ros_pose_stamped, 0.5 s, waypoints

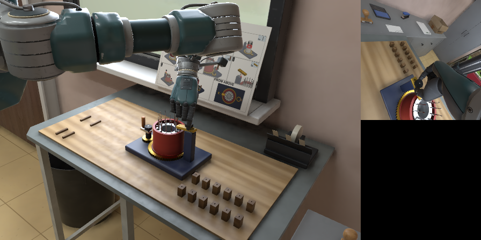R 475 -266 163, 0 0 -100, -93 -37 0, 11, tips 15 30 124, 16 66 125, 6 45 64, -10 42 57, -22 42 52. Base. Camera -298 -619 636, 79 39 -48, 46 -89 4
pose: {position: {x: 0.4748, y: -0.2662, z: 0.1633}, orientation: {x: -0.828, y: 0.561, z: -0.001, w: 0.001}}
gripper: {position: 0.0110}
thumb: {thumb_x: 0.0152, thumb_y: 0.0297, thumb_z: 0.1240}
index: {index_x: 0.0156, index_y: 0.0662, index_z: 0.1249}
middle: {middle_x: 0.0063, middle_y: 0.0453, middle_z: 0.0640}
ring: {ring_x: -0.0099, ring_y: 0.0416, ring_z: 0.0571}
little: {little_x: -0.0222, little_y: 0.0423, little_z: 0.0516}
base: {forward: 0.0000, left: 0.0000, turn_left: 0.000}

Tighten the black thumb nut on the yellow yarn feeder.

pose: {position: {x: 0.4748, y: -0.2662, z: 0.1631}, orientation: {x: -0.828, y: 0.561, z: -0.001, w: 0.001}}
gripper: {position: 0.0037}
thumb: {thumb_x: -0.0002, thumb_y: 0.0364, thumb_z: 0.1241}
index: {index_x: 0.0309, index_y: 0.0608, index_z: 0.1250}
middle: {middle_x: 0.0063, middle_y: 0.0453, middle_z: 0.0680}
ring: {ring_x: -0.0099, ring_y: 0.0413, ring_z: 0.0597}
little: {little_x: -0.0216, little_y: 0.0412, little_z: 0.0534}
base: {forward: -0.0001, left: 0.0000, turn_left: 0.000}
